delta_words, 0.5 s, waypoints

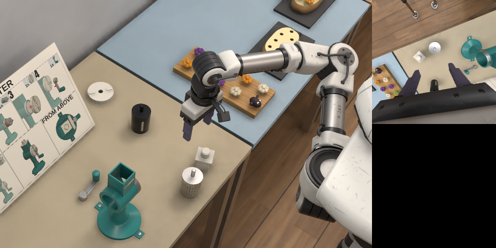R 170 1262 1026, 0 100 0, -67 0 -74, 70. Base. Camera 1532, 9 77 63, 99 -11 0

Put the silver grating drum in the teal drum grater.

R right 3 down 42 near 6 cw 3 close 12
